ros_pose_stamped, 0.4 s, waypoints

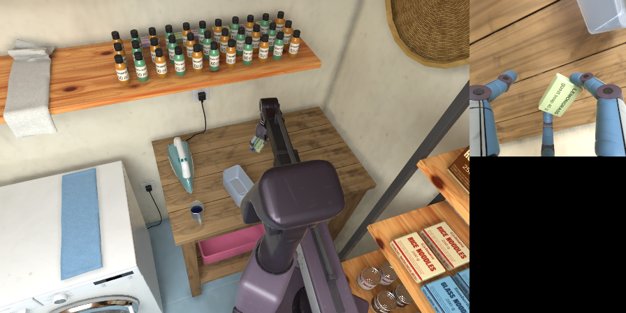R 684 435 133, 1 -1 -100, 10 99 -1, 88, tips 0 -63 147, 44 22 147, -37 22 147. Camera -288 156 1250, 59 25 -77, 44 -90 4
pose: {position: {x: 0.6840, y: 0.4349, z: 0.1335}, orientation: {x: 0.052, y: 0.999, z: -0.003, w: 0.003}}
gripper: {position: 0.0875}
thumb: {thumb_x: 0.0000, thumb_y: -0.0628, thumb_z: 0.1468}
index: {index_x: 0.0445, index_y: 0.0220, index_z: 0.1468}
middle: {middle_x: -0.0370, middle_y: 0.0217, middle_z: 0.1469}

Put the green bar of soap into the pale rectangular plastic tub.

pose: {position: {x: 0.5941, y: 0.4610, z: 0.1346}, orientation: {x: -0.167, y: 0.986, z: -0.002, w: 0.000}}
gripper: {position: 0.0728}
thumb: {thumb_x: 0.0000, thumb_y: -0.0623, thumb_z: 0.1470}
index: {index_x: 0.0352, index_y: 0.0205, index_z: 0.1461}
middle: {middle_x: -0.0265, middle_y: 0.0209, middle_z: 0.1451}
